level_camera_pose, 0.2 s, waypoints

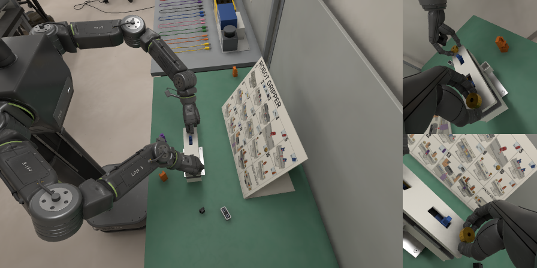R -87 786 369, -2 100 -1, 99 2 14, 23, tips 12 22 104, 20 57 105, 5 57 105, -8 36 47, -18 35 43. L -100 786 565, 0 100 3, -15 -3 99, 24, tips 12 -21 104, 20 -57 106, 5 -57 105, -8 -36 47, -19 -35 42. Base. Camera 912, -5 83 56, 100 7 0
R478697342498600499599502514023t500500500i500500500m500500500r500500500l500500500 L475697391500600503485497599024t500500500i500500500m500500500r500500500l500500500 B500500500

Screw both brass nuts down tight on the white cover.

R478696342500600499584501553025t500499500l501499501 L474696391500600500446500584027t500502500i500498500m500499500r500501501
